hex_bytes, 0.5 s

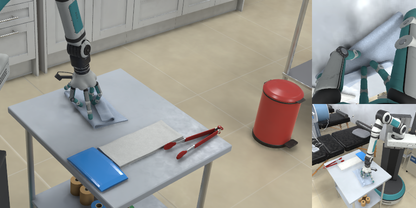R -166 1158 1716, 13 99 8, 84 -15 52, 35, tips 0 -26 145, 113 -37 129, 14 20 146, -16 21 146, -113 -36 129. Camera 1179, 5 55 83, 100 -9 0

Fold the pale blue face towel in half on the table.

8028608058768048017218006B87D88008008008878B180479C896805800800800
